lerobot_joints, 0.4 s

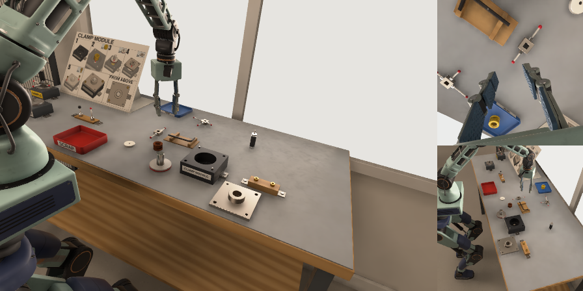R joints 9 37 24 93 -18 52 -40, 564 80 87, 3 1 -100, -88 48 -2, 50. Torso joints 304. Base. Camera -116 -554 468, 76 43 -49, 54 -83 11
{"j1.pos": 8.8, "j2.pos": 37.1, "j3.pos": 24.1, "j4.pos": 92.9, "j5.pos": -18.0, "j6.pos": 52.0, "j7.pos": -39.7, "grip.pos": 36, "t1.pos": 303.7, "forward.pos": 0.0, "left.pos": 0.0, "turn_left.pos": 0.0}

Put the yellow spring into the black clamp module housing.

{"j1.pos": -2.3, "j2.pos": 49.2, "j3.pos": 17.8, "j4.pos": 68.7, "j5.pos": -15.0, "j6.pos": 60.7, "j7.pos": -18.0, "grip.pos": 36, "t1.pos": 303.7, "forward.pos": -0.1, "left.pos": 0.2, "turn_left.pos": 0.0}
